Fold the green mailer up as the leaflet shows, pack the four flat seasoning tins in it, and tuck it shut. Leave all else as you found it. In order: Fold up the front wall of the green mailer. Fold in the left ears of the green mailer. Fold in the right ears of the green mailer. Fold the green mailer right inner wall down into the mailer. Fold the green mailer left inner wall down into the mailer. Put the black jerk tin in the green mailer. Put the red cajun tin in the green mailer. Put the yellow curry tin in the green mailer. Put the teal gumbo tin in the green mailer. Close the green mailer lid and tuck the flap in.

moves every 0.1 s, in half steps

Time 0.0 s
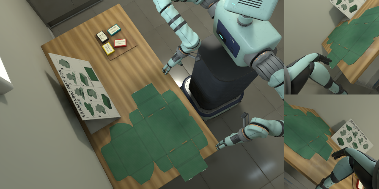C571 R518791385500600500411500455080t513490603i518589604m503589605e500724456 L577795287500600500589500545081t513510603i518411604m503411605e667775305

R500498503 L500496503
hold
R506500502499504494500
R512504501497510485500e497506500
R514508501493516477500e499500504
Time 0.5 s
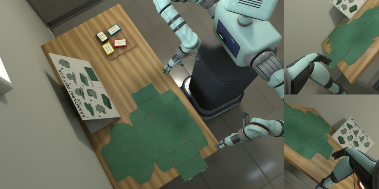C571 R519792385506600499409505458080t513490603i518589604m503589605e500724456 L577795287500600500589500545081t513510603i518411604m503411605e667775305

R521510499492522468500e498506503
R531512496492530458500e493510505
R536510493491538447500e494510508
R541502487489548440500e493512509
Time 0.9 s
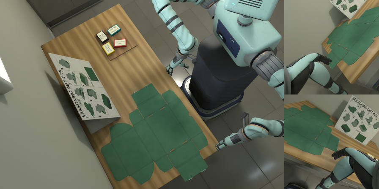C571 R526795383535593488408532478080t513490603i518589604m503590605e499726457 L577795287500600500589500545081t513510603i518411604m503411605e667775305

R545494479488558432500e490516513
R545484472488566422500e490516515
R540470463490576413500e493516512
R531454451492586407500e492518514
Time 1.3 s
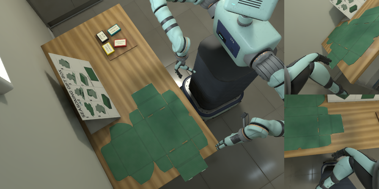C571 R535792376564566460432572510080t513490603i518589604m503590605e497728459 L577795287500600500589500545081t513510603i518411604m503411605e667775305

R514440440497594401500e490520515
R491428434500600393500e488524516
R466422433502604387500e489522517
R438422433504606381500e489528517
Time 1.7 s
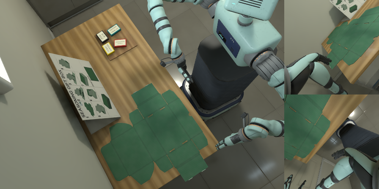C571 R536777361547518414518594529080t513490603i518589604m503590605e496732462 L577795287500600500589500545081t513510603i518411604m503411605e667775305

R410422434504606376500e490528513
R383418428498604371500e490534503
R364420421485602371500e489552481
R354432420474598378500
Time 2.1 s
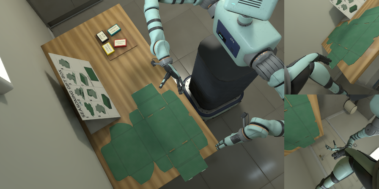C571 R511760344477506403592533480080t513490603i518589604m503590605e494739461 L577795287500600500589500545081t513510603i518411604m503411605e667775305

R350458438471592385500
R354492466474588391500e499582453
R364528492479584394500
R380558510484578401500 L502496504
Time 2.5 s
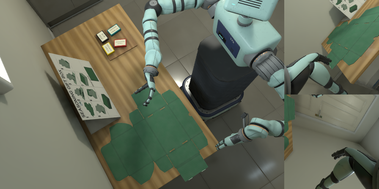C571 R474757333433540438539448424080t513490603i518589604m503590605e494754452 L577796287500600500589500545081t513510603i518411604m503411605e667775305

R404578521489570407500
R428594530496562415500
R451596533500556426500e516556470
R470590532502548436500e517552472
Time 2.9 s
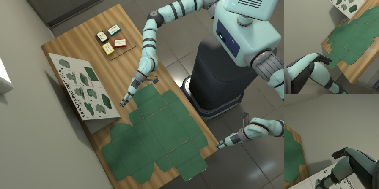C571 R457778339449579465463444426080t513490603i518589604m503590605e496767445 L577795287500600500589500545081t513510603i518411604m503411605e667775305

R484580530504538447500
R495564526504530460500
R501544518502520471500
R503526512504512482500
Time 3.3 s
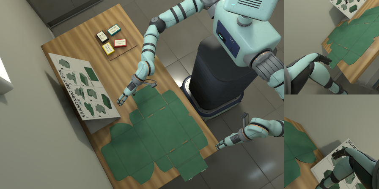C571 R456794344472593476431463437080t513490603i518589604m503590605e498773442 L577796287500600500589500545081t513510603i518411604m503411605e667775305

hold
R501498506
R502496504500500500500
hold
R500496503t500501500i500499500m500498500 L499496502t500499501i500501501m500502500
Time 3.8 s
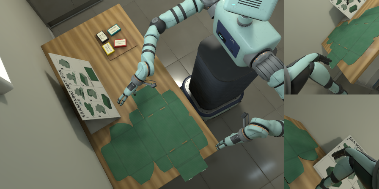C571 R456795345474594478429466438080t513490603i518589604m503590605e499773442 L577796287500600500589500545081t513510603i518411604m503411605e667775305

Rt500507501i500493501m500493500 L474496487498502503500t500493501i500507501m500507500
Rt500511501i500488501m500488500 L441498469495504509500t500489501i500512501m500512500
Rt500515501i500486501m500488500 L422498457494502513500t500486501i500510500m500512500
Rt500513500i500488500m500488500 L420494452494502513500t500487500i500506499m500512500e438500469
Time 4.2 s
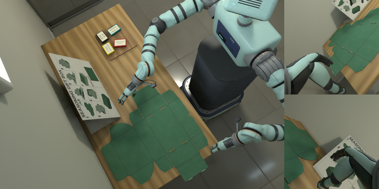C571 R456795345474594478429466438065t513500605i518577606m504579605e499773442 L565796281495600498590505543065t513500605i518423606m503421605e660773300

R502496504t500512500i500489500m500488500 L422492451493504512500t500488500i500507499m500512500e434506471
Rt500512500i500489500m500488500 L423492452492504514500t500488500i500510500m500512500e433516475
R501496506t500513500i500488500m500488500 L423494452493504515500t500487500i500511500m500512500e429528480
R501494506t500511500i500488500m500488500 L422492454493504515500t500489500i500511500m500512500e421532484
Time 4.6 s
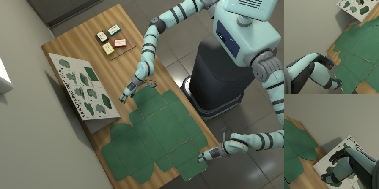C571 R456795345474594478429466438037t513515605i518564606m504565605e498773442 L548795270486599495590515540039t513486605i518433606m504435605e645775295

Rt500510500i500487500m500488500 L420494452492504514500t500490500i500512500m500512500e419536490
R502496504t500510500i500488500m500488500 L420496452492504514500t500490500i500513500m500512500e415536494
Rt500510500i500493500m500495500 L420496452493504515500t500490500i500513500m500506500e413532497
R502494504t500504500i500495500m500494500 L422496454493502515500t500496500i500507500m500506500e411528503
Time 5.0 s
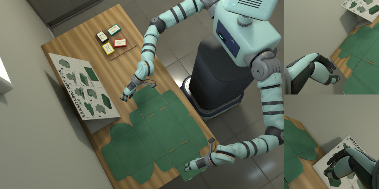C571 R456795345474594478429466438011t513527605i518550606m504551606e498773442 L529795258476597492590525536013t513474605i518447606m504449606e627781293

Rt500503500m500499500 L422498454492502514500t500496500i500505500
Rt500505498i500495498m500496499 L423500455493504512500t500494498i500505498m500504499
R500498503498500499500t500502500i500500499m500498500 L450500470494502508500t500499500i500501500m500501500
Ri500501500 L479498491t500499500
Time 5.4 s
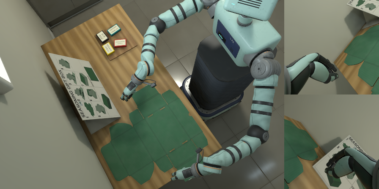C571 R456795345474594478429466439003t513531604i518545605m504548605e498773442 L514795249469594489588533533003t513468604i518454605m504453605e610783295

R503496505
hold
hold
hold
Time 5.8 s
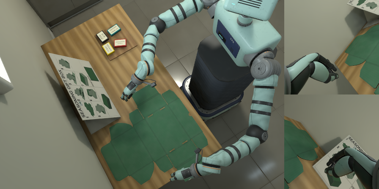C571 R456795346474594477429466439005t513530605i518548606m504548606e498773443 L514795249468594488588534533005t513469605i518452606m504452606e609783295

L500496503
R502494504 L502492504
hold
hold
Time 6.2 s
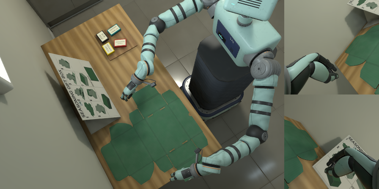C571 R456795346474594477429466439005t513530605i518548606m504548606e498773443 L514795249469594488588534533005t513469605i518452606m504452606e609783295

hold
hold
R500502503e502514494 L499500504
R500514503e506542489 L499512504e497514498
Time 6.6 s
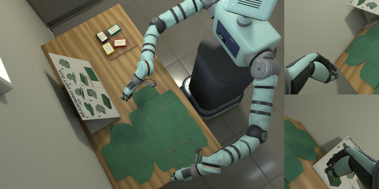C571 R456795346475594477429466439005t513530605i518548606m504548606e498774443 L513796249468594488588534533005t513469605i518452606m504452606e609784295

R500532503e506572487 L500530503e501528493
R499546502500500500500e504586485 L499544502e500540490
R499556502e505594484 L500552500e501546488
R502548501500500500500e502584484 L502546501500500500500e501542488
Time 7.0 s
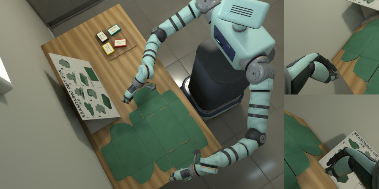C571 R455807346475594478429467438005t513530605i518548606m504548606e500792440 L513807249469594488588533533005t513469605i518452606m504452606e611792293

R502538504e502576484 L502538504e501538488
R503530505e501572483 L503528505e501534488
R503524505e503572480 L505524504e503532487
R503516502e505570474 L502516504e502526484
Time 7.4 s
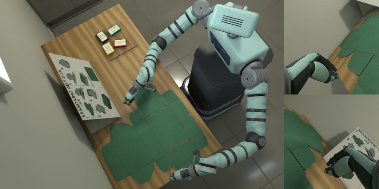C571 R456815346475594477429467438005t513530605i518548606m504548606e500809437 L513815249469594488588533533005t513469605i518452606m504452606e613799290

R502502504500500503500e510548475 L502500504500500503500e501510488
R502492504e510518485 L502490504
hold
hold
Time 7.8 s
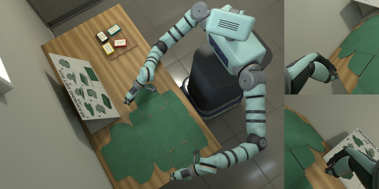C571 R456814346474594477429466438005t513530605i518548606m504548606e501816434 L514814249468594488588535534005t513469605i518452606m504452606e614800288

hold
hold
R500498500e480478515
Re460454532
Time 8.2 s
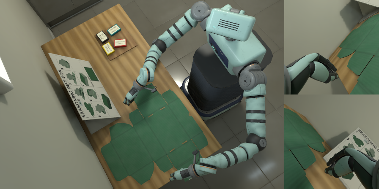C571 R456814346474594478429466438005t513530605i518548606m504548606e500814435 L513814249468594488588534534005t513469605i518452606m504452606e614800288

Re453438537
R502498504498500499500e457430535
Re465426528
Re471422521
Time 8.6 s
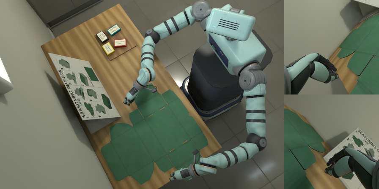C571 R456814345473594477429465439005t513530605i518548606m504548606e490800442 L513814249468594488588534534005t513469605i518452606m504452606e614800288

Re478418515
R501496506e485420509
R501496506e493444502
hold
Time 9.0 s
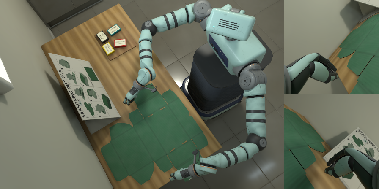C571 R456814346474594477429465439005t513530605i518548606m504548606e487784446 L514814249468594488588534534005t513469605i518452606m504452606e614800288

hold
hold
R504510498 L501510508
R509522495 L500522513
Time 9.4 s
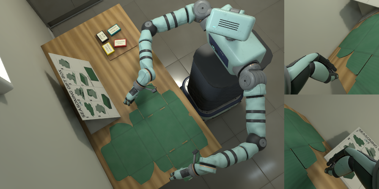C571 R456816345474594477429466439005t513530605i518548606m504548606e487784445 L513816250468594488588534534005t513469605i518452606m504452606e614801288

R512526491 L497526513
R512526491 L496528515498502499500
R512528491 L496528515
R511526493500502500500 L499524514
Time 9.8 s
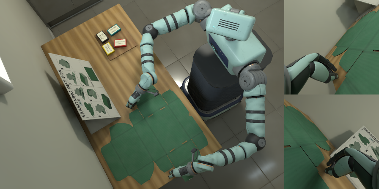C571 R458822343474594477429466439005t513530605i518548606m504548606e488788443 L512822252468594488588534533005t513469605i518452606m504452606e615804289

R518512504 L512514517
R529504515 L527506521
R541502525e494504521 L540504527501500498500t501505501
R554500532t501495501e493504525 L552502534t501507502
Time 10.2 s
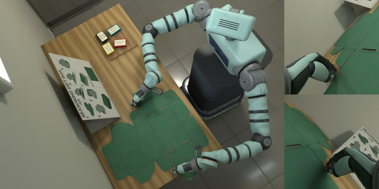C571 R466824346474594477429465439000t513536603i518548606m504548606e488789445 L519824257468594488588534533000t513463602i518452606m504452606e621804290

R558500536t500493502e493506525 L557500537t500509503
R559500539t500492502e494508523 L558500536t500511503
R557500537t500492502e497508520 L560500534t500511503
R558500536t500491502e498508516 L560502534t500512503
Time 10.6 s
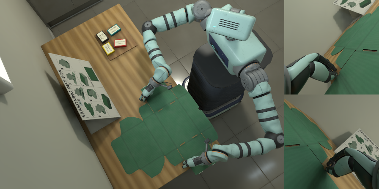C571 R478823354474594477429465439001t513534604i518548606m504548606e486791450 L532824264468594488588535533001t513465603i518452606m504452606e636801291

R560502534e499508512 L558504536t500512503
R558502536t499491502e500510510 L557504537t499512503
R558502536e501510508 L558502536t499513503
R555502533t499490502e501510506 L557502535t499514503
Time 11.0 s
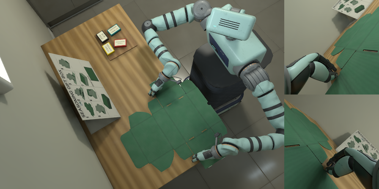C571 R491823361474594477429465439002t513533604i518548606m504548606e486792453 L544823272468594488588535533002t513467604i518452606m504452606e649799296

R540502524e500508503 L540504524
R522502515t500489503e500504500 L522504515t499514502
R513502510 L513504510
R510498510t500489503 L511500506t500515502
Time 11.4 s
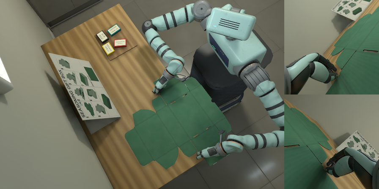C571 R495823363474594477429465439002t513533604i518548606m504548606e486793453 L548823274468594488588534533003t512467604i518452606m504452606e655800299

R503478505 L504480501t500515503
R494452501500500500500t499488502 L498454499
R494424501t500499500 L497424500t500504501
R502414504t500506499 L502414504t500492499
